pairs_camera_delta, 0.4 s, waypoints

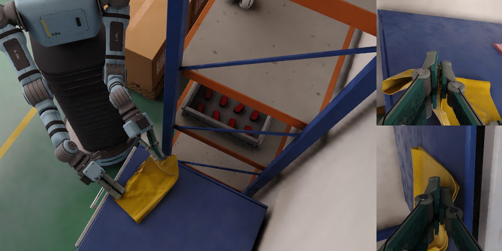R -251 238 1232, 71 66 25, -43 14 89, 0. L -107 102 1174, 53 85 4, -68 45 -58, 2. Camera 2367, 8 -41 -91

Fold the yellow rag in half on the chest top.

R: position x=+0 y=+1 z=+2 rotation rx=+0.2 ry=-0.2 rz=+0.1 | L: position x=-41 y=+22 z=-23 rotation rx=+7.4 ry=+26.2 rz=+10.9 grip=-2
